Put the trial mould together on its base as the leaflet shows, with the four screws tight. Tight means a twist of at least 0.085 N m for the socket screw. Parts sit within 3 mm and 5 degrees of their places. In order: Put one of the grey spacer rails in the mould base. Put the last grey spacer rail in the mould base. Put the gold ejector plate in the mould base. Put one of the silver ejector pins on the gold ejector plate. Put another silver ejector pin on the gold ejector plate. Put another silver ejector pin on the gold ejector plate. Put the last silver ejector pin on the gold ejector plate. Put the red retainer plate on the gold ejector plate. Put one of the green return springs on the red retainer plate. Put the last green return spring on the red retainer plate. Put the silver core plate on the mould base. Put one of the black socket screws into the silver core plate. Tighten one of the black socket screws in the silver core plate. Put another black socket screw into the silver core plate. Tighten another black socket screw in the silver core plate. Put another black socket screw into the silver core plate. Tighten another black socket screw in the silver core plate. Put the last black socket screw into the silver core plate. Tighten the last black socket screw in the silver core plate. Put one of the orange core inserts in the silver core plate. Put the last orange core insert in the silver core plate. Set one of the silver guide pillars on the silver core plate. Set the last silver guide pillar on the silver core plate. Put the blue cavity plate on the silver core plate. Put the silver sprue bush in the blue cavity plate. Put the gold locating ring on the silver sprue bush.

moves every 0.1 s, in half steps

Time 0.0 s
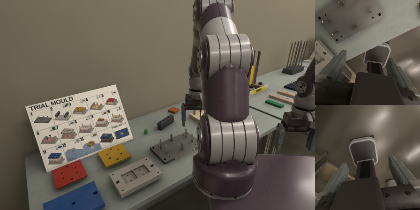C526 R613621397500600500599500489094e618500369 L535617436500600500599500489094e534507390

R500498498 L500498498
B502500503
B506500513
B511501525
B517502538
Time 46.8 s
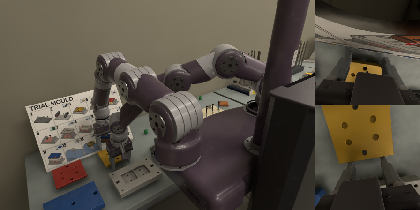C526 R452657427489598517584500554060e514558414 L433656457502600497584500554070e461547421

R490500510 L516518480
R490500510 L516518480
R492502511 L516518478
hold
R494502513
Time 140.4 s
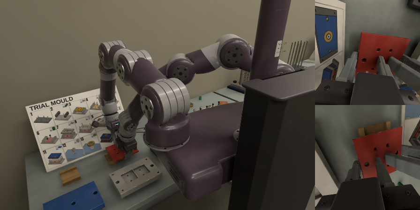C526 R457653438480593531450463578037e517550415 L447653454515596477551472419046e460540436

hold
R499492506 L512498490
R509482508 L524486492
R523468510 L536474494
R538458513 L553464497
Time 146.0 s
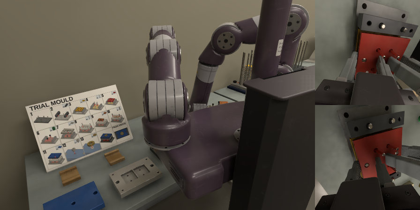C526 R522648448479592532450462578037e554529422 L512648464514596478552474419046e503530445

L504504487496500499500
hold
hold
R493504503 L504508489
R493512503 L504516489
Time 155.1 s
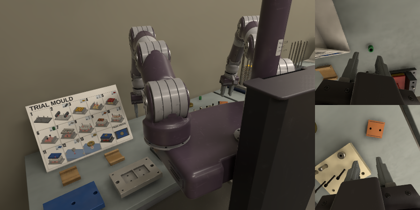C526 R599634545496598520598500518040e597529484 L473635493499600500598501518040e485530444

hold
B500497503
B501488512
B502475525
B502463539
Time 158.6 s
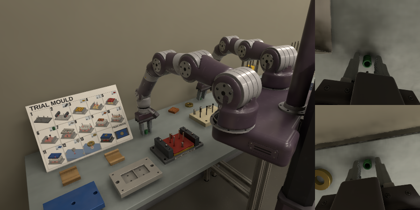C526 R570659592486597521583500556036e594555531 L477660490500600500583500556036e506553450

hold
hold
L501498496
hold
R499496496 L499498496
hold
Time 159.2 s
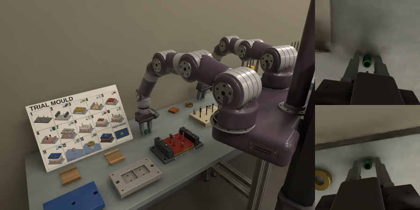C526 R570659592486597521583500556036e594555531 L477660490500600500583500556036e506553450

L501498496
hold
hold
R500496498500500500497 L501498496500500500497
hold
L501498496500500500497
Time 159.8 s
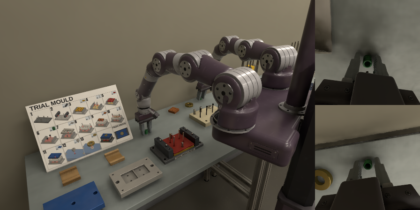C526 R570659592486597521583500556033e594555531 L477660490500600500583500556033e506553450

R503498496502500500497
L500498498500500500497
R501496496500500500497
L500498498500500500497
R500496498500500500497
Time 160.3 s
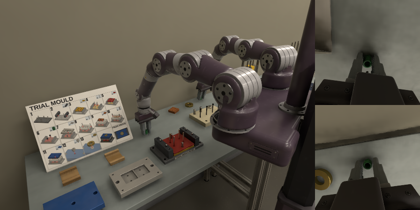C526 R570659592486597521583500556027e594555531 L477660490500600499583501556024e506553450

R500498498 L501498496502500500497
R500498498500500500497
L501498496500500500497
R501496496500500500497
L500498498500500500497
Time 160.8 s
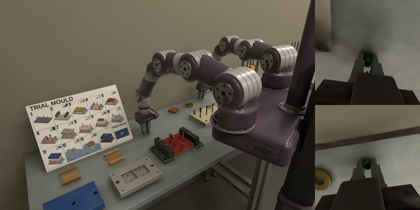C526 R570659592486597521583500556019e594555531 L477660490500600500583500556019e506553450

R501496496502500500497
hold
R500496498500500500500
R500498498
hold
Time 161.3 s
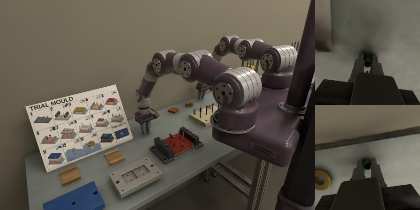C526 R570659592486597521583500556019e594555531 L477660490500600500583500556019e506553450

hold
hold
R501488494 L501492496
R501478492 L501486496
R502460486 L503478494
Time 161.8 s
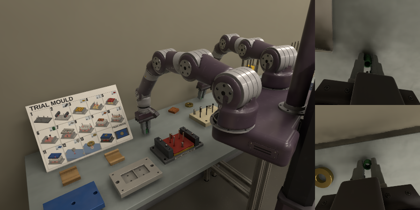C526 R570657591486597521583500556019e594552531 L477659490500600500583500556019e506552450

R504444478 L505472493
R501432458 L506466491
R499424439 L508462489
R495422426494500497500 L517462483
R492428417491500494500 L527466476
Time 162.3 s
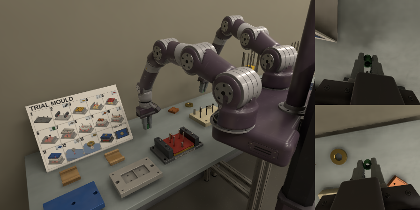C526 R570640580486597521583500556019e593530526 L480651488499600500583500556019e508542449

R486446406489500494500 L531468475
R483462398487500492500 L533468475
R482470393487500492500 L531468475
R483472389489500492500 L533470473
R481482389489500494500 L533474473
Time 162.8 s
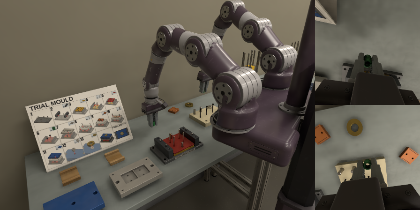C526 R565629551493599512583499556019e587513514 L489642481499600500583501556019e512529447

R477494388487500494500 L535480472
R477500388487500494500 L536484470
R479500387489500492500 L538488468
R477502386489500492500 L540492468
R475502388489500494500 L540494466
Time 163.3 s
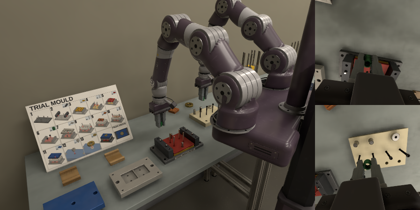C526 R559630523499600503583499556019e578508503 L499639473499600500583501556019e517521445

R475502390 L540494466
R477502390 L538496466
R476504392 L534502469
R475506398 L529510473
R478506415 L524514478
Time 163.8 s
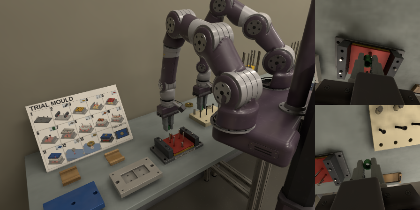C526 R553631496500600501583499556019e568506488 L507641466499600500583501556019e520518443

R485506432496500499500 L517512483
R490504454 L512510488
R493502470 L510508490
R497500483
L502500498
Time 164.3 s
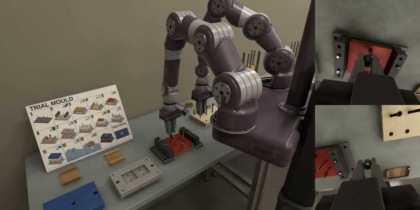C526 R550632487500600500583500556019e564506481 L510643463500600500583500556019e521519444

hold
hold
hold
R502498498
hold
R504500499 L502498500
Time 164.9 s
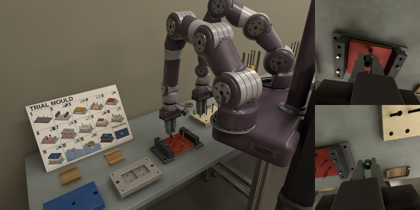C526 R550632487500600500583500556019e564506481 L510643463500600500583500556019e521519444

hold
hold
R500498500
hold
L504500501
L506504501
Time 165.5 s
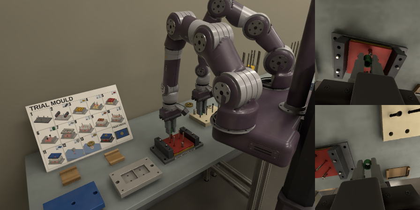C526 R551632488500600499583500556019e564506481 L510643464500600500583500556019e521520444

R502498498 L506508503
L508508503
L506506503
L504502501
hold
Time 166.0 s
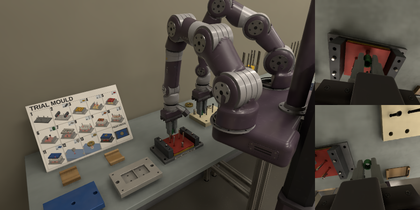C526 R551632488500600499583500556019e564506481 L511645465500600500583500556019e521521446

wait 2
L500500498
L500504498
L502506498
L502508498
L503514496
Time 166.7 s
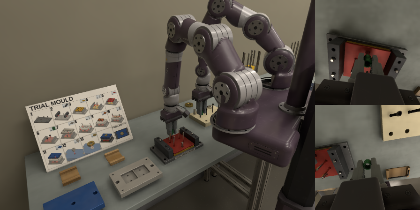C526 R551632488500600499583500556019e564506481 L511646465500600500583500556019e521522446

L503522494
L505526495
L505522495
L505514495
hold
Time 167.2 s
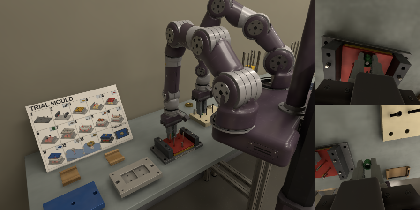C526 R551632488500600499583500556019e564506481 L511652465499600500583500556019e520527448

hold
hold
L505500495498502500510
hold
hold
hold
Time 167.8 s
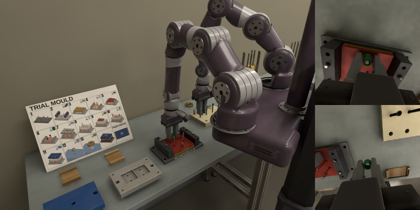C526 R551632487500600500583500556019e564506481 L511652465499600500583501555029e521527448

hold
hold
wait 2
L500490498
L500478498
L500460500
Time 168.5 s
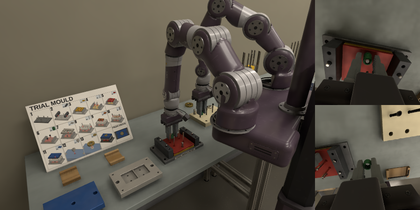C526 R551632488500600499583500556019e564506481 L511650465500600499583501555029e521526447

R501498496 L500446498
R497498491502500500500 L492432488
R495500483504500503500 L480428476500500500497
R490500466506500503500 L466450451
R484502451506500503500 L458476428500500500497
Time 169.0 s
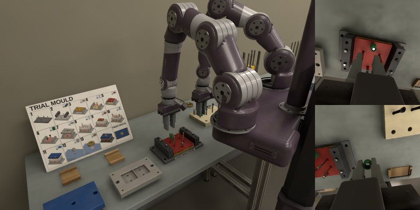C526 R549632484499600501583500556019e563506477 L507635460499600500583500555026e520512438

R480502438507500505500 L453490419
R480502431509500508500 L449492418498500500497
R479502433507502505500e516512434 L452496416
R475504437507502505500 L454500415498502500496
R466508441507500505500 L452504416
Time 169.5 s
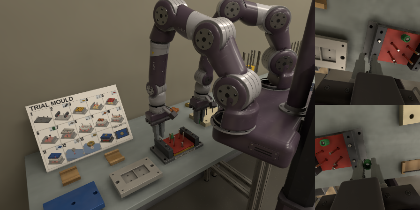C526 R543633468495599509583499555019e567510460 L495633438501600500584499555016e509509425

R461508442507500507500 L451506418500500502500
R459506442505500507500 L454506417e454502447
R457504442505500505500 L456504417
R455506445507500505500 L453510421
R456512452507500507500 L452518425498502502500
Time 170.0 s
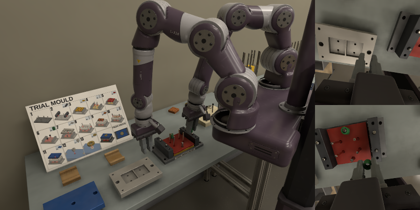C526 R531635453490598516583499555019e566516447 L482635417500600501584499555016e498510410

R460522464507500507500 L453520435
R463530477505500505500 L458520448
R475526490503500505500 L469516466
R489520496 L481510478
R498510500502500502500
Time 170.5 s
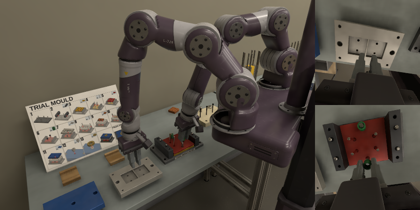C526 R522642447487597521583500555019e562525442 L472640406500600500584500554016e491516401

L501500496
hold
L502498500500500500500
L502498500
hold
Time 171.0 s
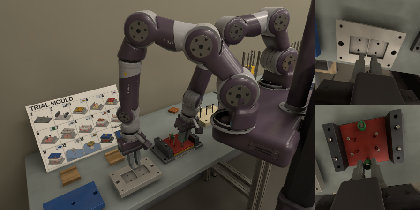C526 R522642447486597521584500555019e562525442 L472641405500600500584500554016e491516401

hold
hold
R504498501
R504498503 L504496501
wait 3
R502506500
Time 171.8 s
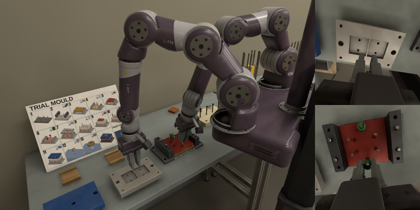C526 R522642447486597521584500555019e562525442 L472640405500600500584500554016e491516401

R500512500
R500510498
R502506498
R502508500
R502510500
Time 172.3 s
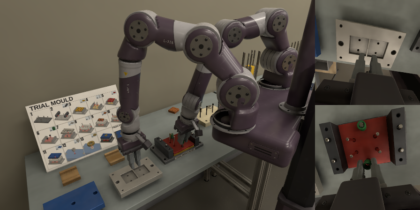C526 R522646447486597521584500555019e561528442 L472640405500600500584500554016e491516401

R500516500
R500520500
R500522500
R500518500
R500512500
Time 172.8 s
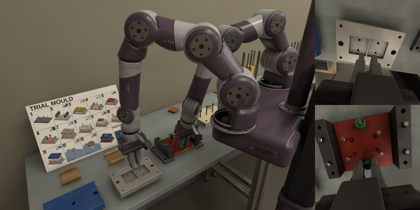C526 R522651447487597521584499555019e560532442 L472640405500600500584500554016e491516401

hold
hold
hold
R500500500500500500509
hold
hold
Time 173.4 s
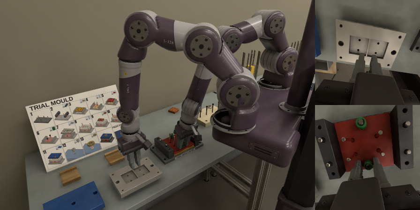C526 R521651447486597522584499555028e560533441 L472640405500600500584500554016e491516401

L504498501
hold
R504500499
hold
hold
